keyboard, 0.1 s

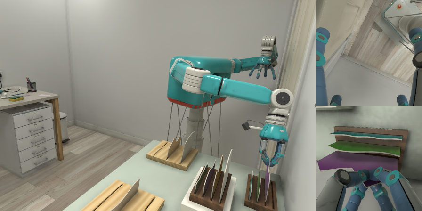R 389 342 576, -12 95 -30, 94 21 28, 0, tips 0 -7 122, 7 0 123, 0 7 123, -6 0 123. L 676 131 1266, 0 100 0, -70 0 -71, 126, tips 0 73 123, 73 0 123, 0 -73 123, -73 0 123. Base. Camera 451, 1 28 96, 100 -5 0

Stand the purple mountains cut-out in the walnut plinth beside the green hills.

R> d1 f3 s1 x1
